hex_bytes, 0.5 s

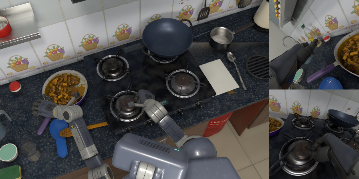R -18 1192 667, -38 92 13, 7 -11 99, 0, tips 23 41 124, 21 50 120, 5 44 116, -9 33 102, -21 41 98. L -466 1223 644, -39 91 16, 84 42 -35, 0, tips 65 -96 80, 23 -81 105, 4 -84 111, -14 -78 106, -32 -69 91. Base. Camera 1351, -2 85 53, 100 2 0

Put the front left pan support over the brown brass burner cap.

74A7B58E1800800800FFF8008008008008008008008008007F682F7FC800800800800800800800800800FFF800800800800800800800800800800800800800800800800800800
